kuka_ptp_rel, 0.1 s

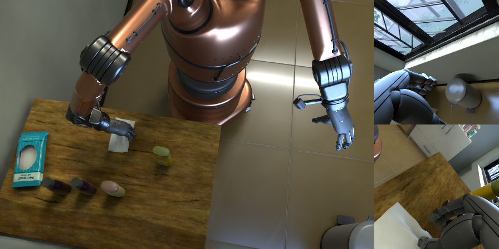R joints 58 59 -36 93 -111 -66 4, 165 -512 34, 2 3 -100, 74 67 4, 27, tips 13 19 104, 18 58 106, 3 59 105, -11 59 102. L joints -48 62 -39 79 -4 21 32, 607 -63 292, 0 0 -100, -100 0 0, 81, tips 13 10 103, 18 -89 104, 3 -89 105, -11 -90 102. Torso joints 194. Camera 628 -536 1131, -30 19 -93, 58 81 -2

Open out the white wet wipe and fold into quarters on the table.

R: PTP_REL {A1 0.37, A2 0.51, A3 0.38, A4 -0.19, A5 0.44, A6 0.19, A7 -0.60}
R: GRIP(23.8)
R: SET_thumb({thumb_x 0.1, thumb_y 1.2, thumb_z 0.0})
